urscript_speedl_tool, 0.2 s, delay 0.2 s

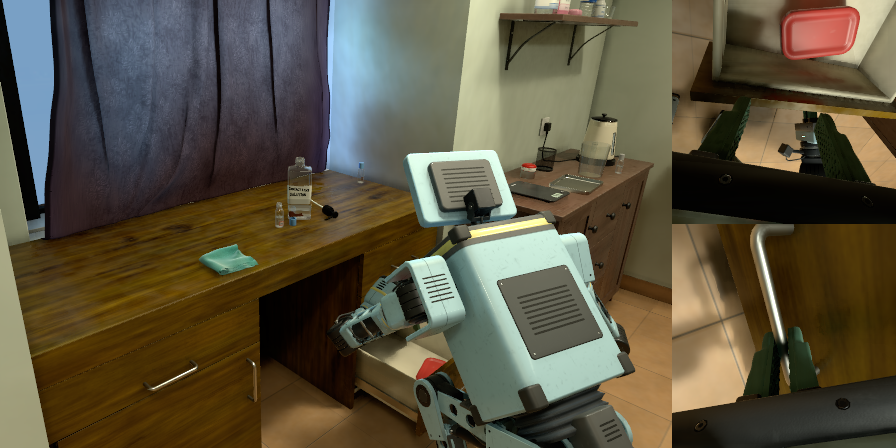R 533 1215 1592, -61 70 38, -51 -71 48, 10. L 339 967 1567, 28 96 6, 64 -24 73, 60. Base. Camera 1399, 1 36 93, 100 -4 0

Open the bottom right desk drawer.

speedl(in_tool([0.004, -0.033, -0.033, 0.00, 0.00, 0.00]), a=5) # right
rq_move(255) # right
speedl(in_tool([0.000, 0.000, 0.000, 0.00, 0.00, 0.00]), a=5) # left
rq_move(116) # left
set_base([0.000, 0.000, 0.00])
